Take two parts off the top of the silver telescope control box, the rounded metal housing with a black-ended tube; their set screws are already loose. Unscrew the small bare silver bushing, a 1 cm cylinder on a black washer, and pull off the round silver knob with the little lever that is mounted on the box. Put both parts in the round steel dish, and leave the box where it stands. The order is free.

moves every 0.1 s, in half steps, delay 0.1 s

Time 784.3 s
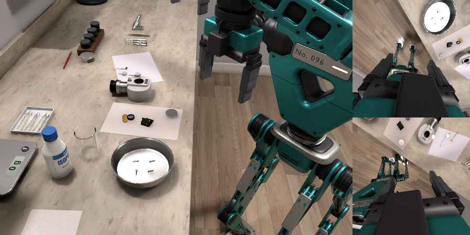C540 R514579456500600500434500576094e528555521 L529592379500600500435500576094e589562344

hold
R492508504500504500500
R478520508500512500500e508504508
R458534513500522500500e518498512
R440546519500532500500e510504512
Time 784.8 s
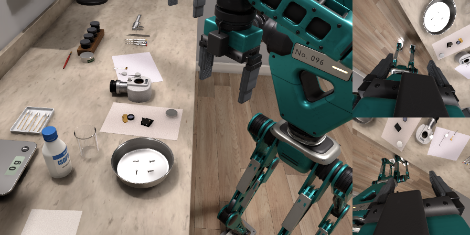C540 R511582457500600500439500580094e529556522 L529592379500600500435500576094e589562344

R430552521500536500500e496514510
R424556523500538500500e498508504
R424558523500540502500e496506500
R426558521500540502500
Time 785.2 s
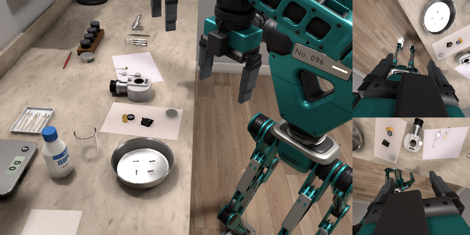C540 R493596462500600500467501594094e529558524 L529592379500600500435500576094e589562344

R430562519500538502500
R434568519500534500500
R442574517500530502500
R450582515502528502500
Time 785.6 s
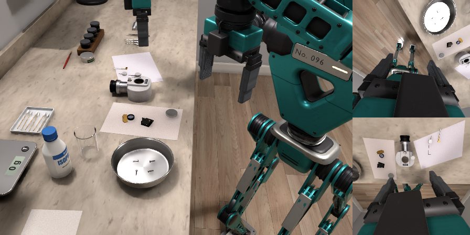C540 R479611466500600500493500600094e524563523 L529592379500600500435499576094e589562344

R462580509500522500500
R474574504500514500500
R484560502500510502500e484532504
R490544502500506502500e490526504
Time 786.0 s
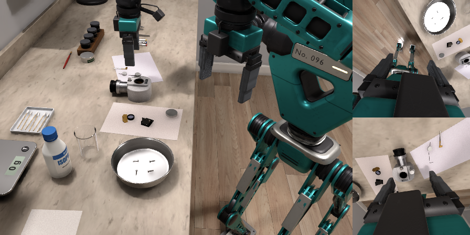C540 R473625468500600500505500600094e521568523 L529592379500600500435500576094e589562344

R494524502
R498508500
hold
R500500500
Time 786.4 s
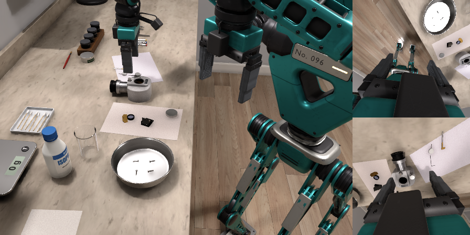C540 R472630468500600500507500600094e519571524 L529592379500600500435500576094e589562344

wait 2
R500500502500502500500
R502500506
R502500512500504500500
R502500514498504498500e506516514
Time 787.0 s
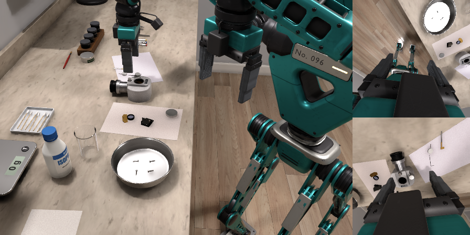C540 R472630469500600500508500600094e520571524 L529592379500600500435500576094e589562344

R504502516498504498500e506524516
R506506516498504500500e506526516
R508506516500504498500e506526516
R508506514500504498500e504528514
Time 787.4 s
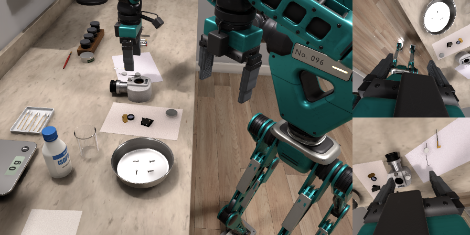C540 R473631472500600498511502599094e521576527 L529592379500600500435500576094e589562344

R506508512498504498500e504532514
R508508506e502534510
R508508502498502498500e498536506
R508508496500500498500e494536504
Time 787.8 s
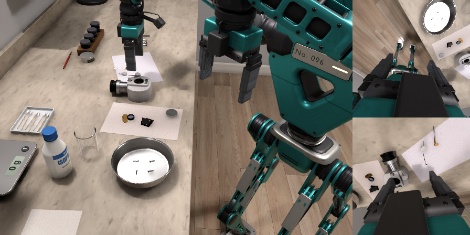C540 R475632474502600497514503599094e522584531 L529592379500600500435500576094e589562344

R508506492500498498500e490534500
R506506490e490530496
R504504488500496500500e488528494
R504500486502494500500e486526492
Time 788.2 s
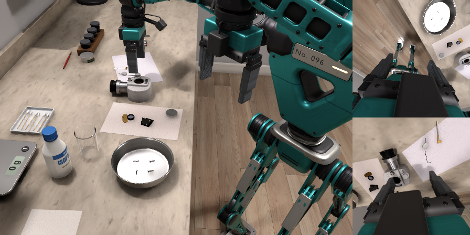C540 R476634473503600497513503599094e521589531 L529592379500600500435500576094e589562344

R502496484502494502500e486518490
R502498486502496502500e486514490
R502496488502496502500
R500496490502496504500
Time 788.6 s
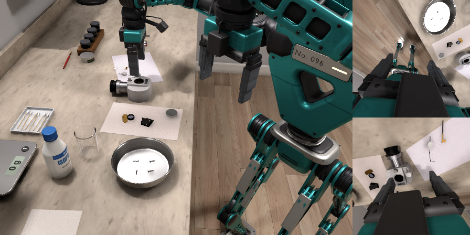C540 R477633469501600498508502600094e518594528 L529592379500600500435500576094e589562344

R500496490
R500496492502498502500
hold
hold
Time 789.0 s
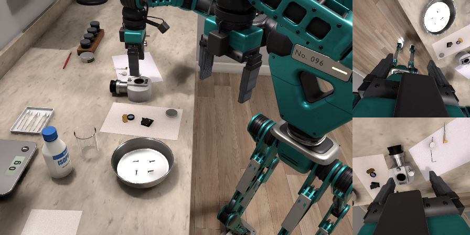C540 R477632468500600500507500600094e516595527 L529592379500600500435500576094e589562344

R500508500500500500460
R500518500500500500460
R500520500500500498460
R500514500500500498460
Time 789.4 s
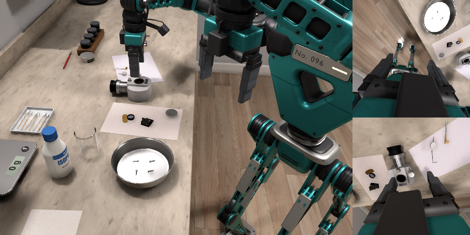C540 R477635467500600500506500600078e516595527 L529592379500600500435500576094e589562344

R500508498500500500460
R500502500500500500465
R500500500
hold
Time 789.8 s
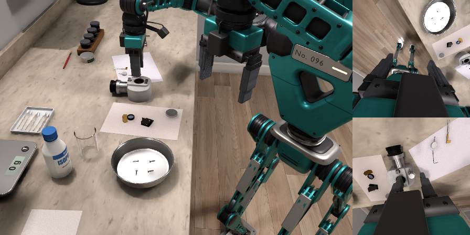C540 R477636467500600500507500600037e516595527 L529592379500600500435500576094e589562344

hold
hold
hold
R500504502500502502500
R502510504
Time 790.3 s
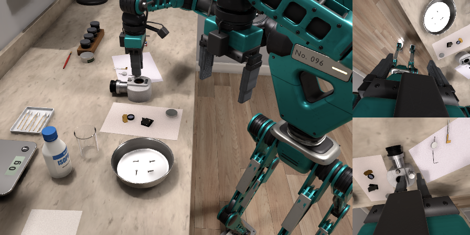C540 R477636467500600500507500600029e517595528 L529592379500600500435500576094e589562344

R502512502
R500510500
R500510498
R500510498
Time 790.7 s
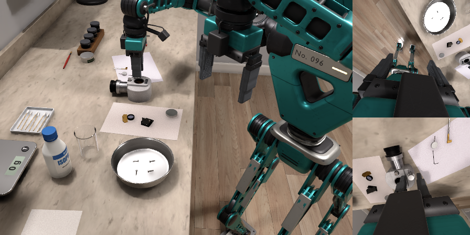C540 R477639468500600500507500600029e517594528 L529592379500600500435500576094e589562344

R500510500
R500508502
R500500500
hold
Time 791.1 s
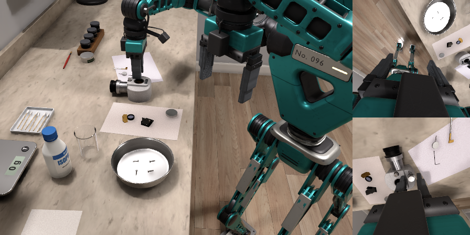C540 R477640468500600500507500600029e518594528 L529592379500600500435500576094e589562344

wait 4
R500500502500500500470
hold
hold
hold
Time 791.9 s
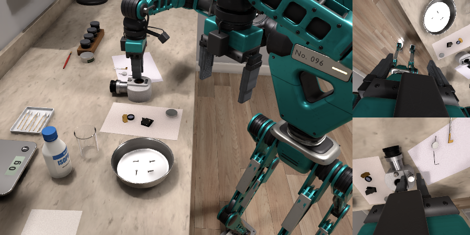C540 R477640468500600500507500600019e518594528 L529592379500600500435500576094e589562344

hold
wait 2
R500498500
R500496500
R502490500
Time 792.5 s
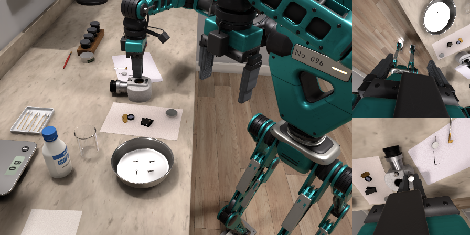C540 R477640468500600500507500600016e518594528 L529592379500600500435500576094e589562344

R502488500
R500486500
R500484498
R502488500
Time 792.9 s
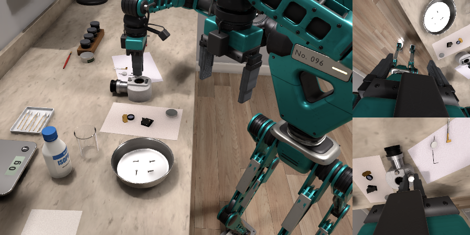C540 R477637468500600500507500600016e517594528 L529592379500600500435500576094e589562344

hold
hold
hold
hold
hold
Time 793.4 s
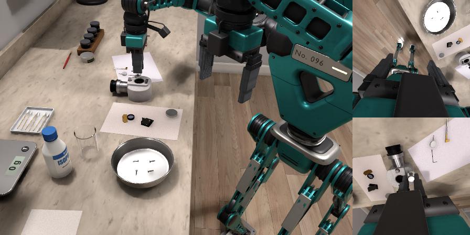C540 R477636468500600500507500600017e517594528 L529592379500600500435500576094e589562344

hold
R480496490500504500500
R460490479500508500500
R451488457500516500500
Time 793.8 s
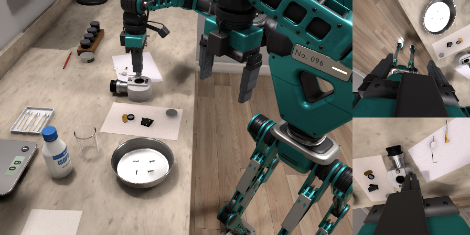C540 R474635466500600500510500600000e513597524 L529592379500600500435500576094e589562344

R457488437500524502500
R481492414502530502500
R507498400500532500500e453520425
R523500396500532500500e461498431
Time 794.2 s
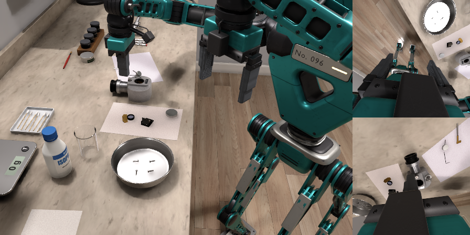C540 R468633451499600500528500596000e501605508 L529592379500600500435500576094e589562344

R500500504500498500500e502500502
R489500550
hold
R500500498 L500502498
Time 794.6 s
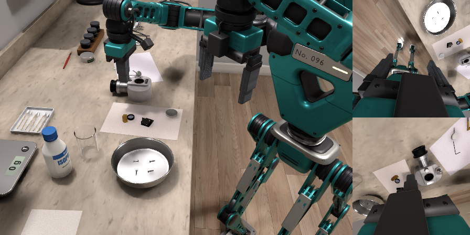C540 R468633449500600500531500595000e502605508 L529591379500600500434500576094e589562344

hold
R500500502500500500530
R504500514500498500500
R512500528500496500500 L500500500
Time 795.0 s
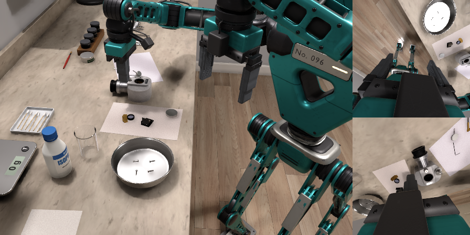C540 R469633449500600500530500595000e502605509 L529592379500600500435500576094e589562344

R519500546500494500500
R523498558500492500500
R525500558498492500500
R525504554
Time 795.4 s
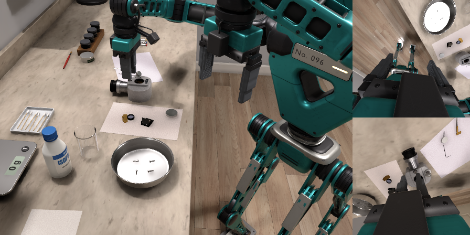C540 R473633459499600500525500597030e510599521 L529592379500600500435500576094e589562344

R521506544500498500500
R516508532
R510506518
hold
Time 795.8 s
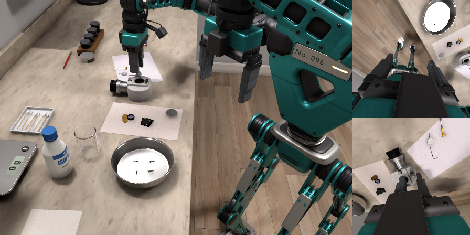C540 R477634468499600500524501597030e518594528 L529592379500600500435500576094e589562344

hold
R502514496502504498500
R504526494502508498500
R504528494
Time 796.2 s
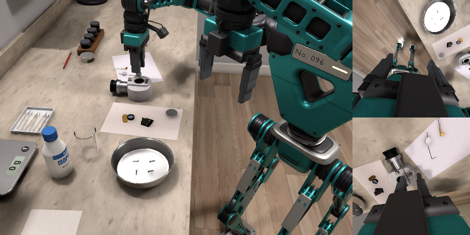C540 R478637468500600500526500597030e517594528 L529592379500600500435500576094e589562344

R502520496500502500500
R502510498
hold
hold
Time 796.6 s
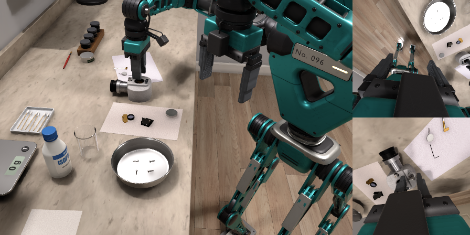C540 R478640467500600500528500596030e517594528 L529592379500600500435500576094e589562344

R500502500500500500470
hold
hold
hold
hold
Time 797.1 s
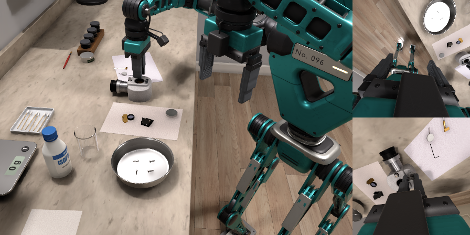C540 R478640467500600500528500596016e517594528 L529592379500600500435500576094e589562344

hold
R500500502
R500498502
R500494502
R500488500
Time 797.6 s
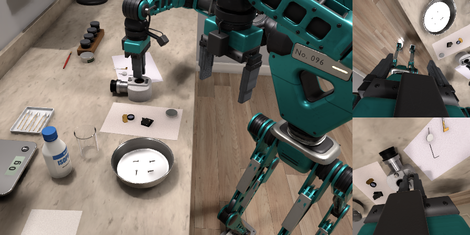C540 R478640467500600501528500596016e517594528 L529592379500600500435500576094e589562344

R502484500
R502484500
R500488500
R500494500
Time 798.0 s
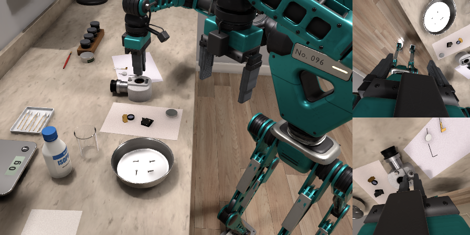C540 R478636467500600500528500596016e517594528 L529592379500600500435500576094e589562344

hold
hold
R480494492500504500500
R458488483500508500500
R449486461500514500500
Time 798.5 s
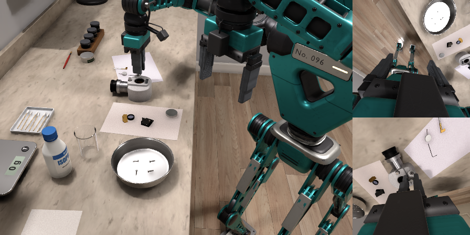C540 R475635466500600500530500596016e513597524 L529592379500600500435500576094e589562344

R455486437500520500500
R479490414500524500500
R505496400500526500500e453518425
R523496398500528502500e463494434
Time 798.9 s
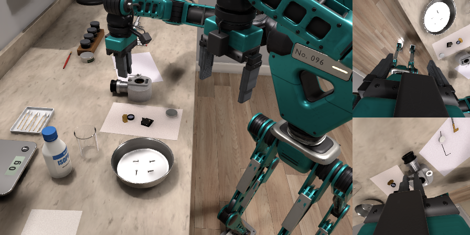C540 R468633451501600500544500590016e501605508 L529592379500600500435500576094e589562344

R531494400500528502500e467482436
R531498400500526500500e471476434
R527498400500526500500e473472428
R525496400498528500500e477468428
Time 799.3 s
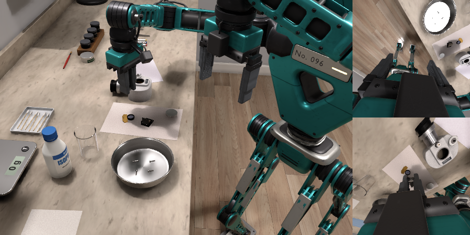C540 R474632431500600501560499580016e496602496 L529592379500600500435500576094e589562344

R525496402498528500500e483470426 Le500502502
R525496404498528500500e487472420
R527498404500526500500e493482418
R527502400498526500500
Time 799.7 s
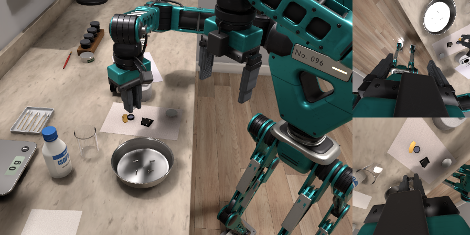C540 R479631409500600501575499566016e492595479 L529592379500600500435500576094e589562344

R527506398498528500500
R527504398500528502500
R529506400500526502500
R525512408498526500500
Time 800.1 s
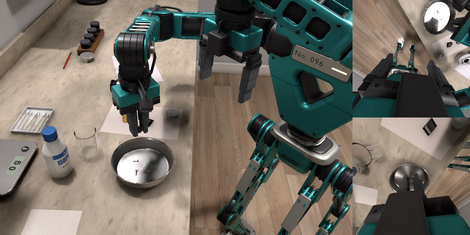C540 R485632387500600501587499549016e493594458 L529592379500600500435500576094e589562344

R521522424498524500500
R513528448500518500500
R506526468500514502500
R500516486
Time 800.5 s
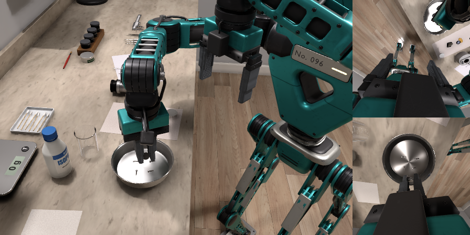C540 R490637369500600501595499532016e498595441 L529592379500600500435500576094e589563344

R500506498498502500500
hold
hold
R500514498
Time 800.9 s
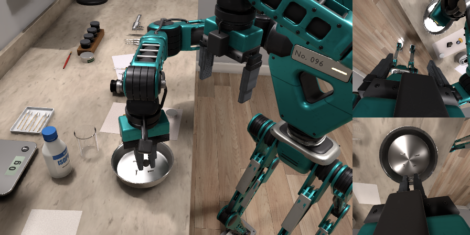C540 R490638368500600500596500529016e498595441 L529592379500600500435500576094e589563344

R498530496
R498540498
R500538500
R500530500
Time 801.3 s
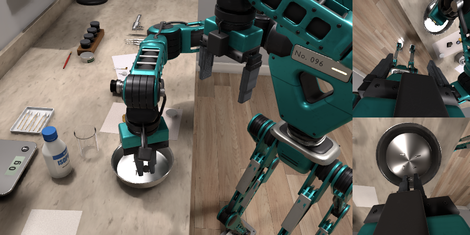C540 R490643368500600500596500530016e498598441 L529592379500600500435500576094e589563344

R500518498
hold
R502502500
hold
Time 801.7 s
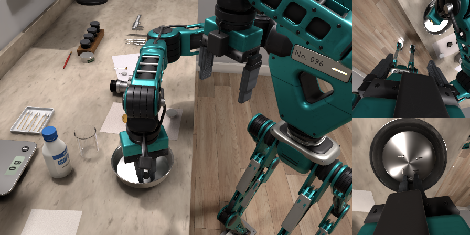C540 R490648368500600500596500530016e498600441 L529592379500600500435500576094e589563344

hold
R500500500500500500515
R500500500500500500506
hold
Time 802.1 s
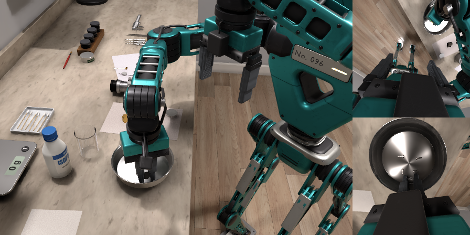C540 R490648368500600500596500530022e498600441 L529592379500600500435500576094e589563344

hold
R500496500
R500480498
R500458500500504500500
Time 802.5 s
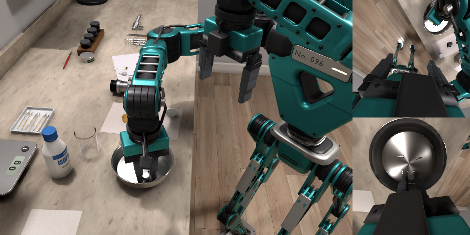C540 R490647368500600500596500530022e498599441 L529592379500600500435500576094e589563344

R498436514500526500500
R492426534500554500500
R487444560502580500500
R483470580502596500500
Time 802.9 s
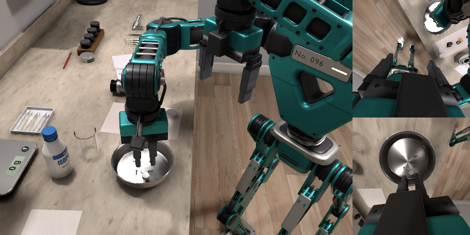C540 R489633373500600500600500501022e496593447 L529592379500600500435500576094e589563344

R481488590500600500500
R481494594500602500500
R481498594500602498500
R483500592500602498500
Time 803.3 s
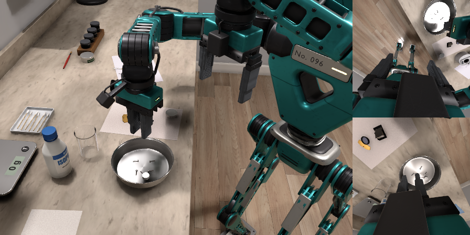C540 R485631390500600500580500439022e492594462 L529592379500600500435500576094e589563344

R483502592502602498500
R481504594502602500500
R479504594502602500500
R481502594502602498500e519498588
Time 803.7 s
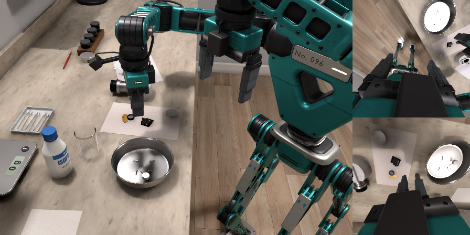C540 R480631414500600500505500400022e493596486 L529592379500600500435499576094e589563344

R483502590500602498500
R483504588500602500500
R483504588502602500500
R483500588502602500500
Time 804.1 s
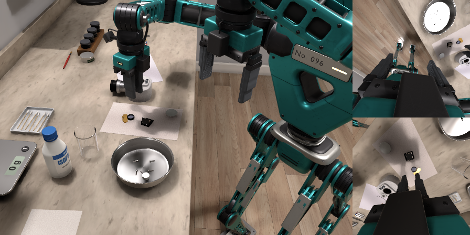C540 R476632434500600499433500426022e499596504 L529592379500600500435500576094e589562344

R479500588502602500500
R477504584500600500500
R481512570500590500500
R487518554500576500500
